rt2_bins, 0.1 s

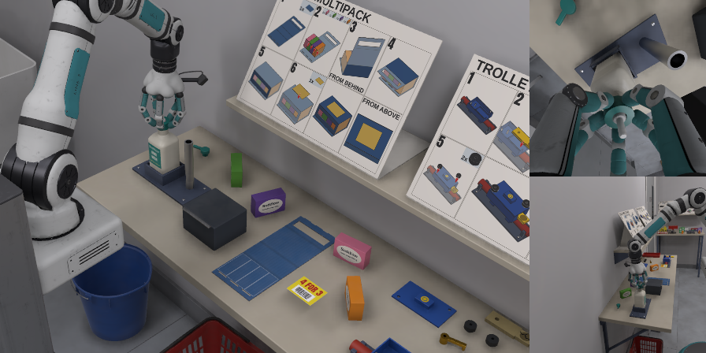R 550 213 179, -10 0 -100, -100 -1 10, 29, tips 0 -22 145, 22 -8 146, 15 18 146, -12 19 145, -20 -7 144. Base. Camera -532 -1069 1238, 61 52 -59, 67 -74 4

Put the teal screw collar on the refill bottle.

0 128 128 128 128 128 128 232 128 128 128 128 129 128 128 128 128 128 128 128 128 128 128 128 128 128
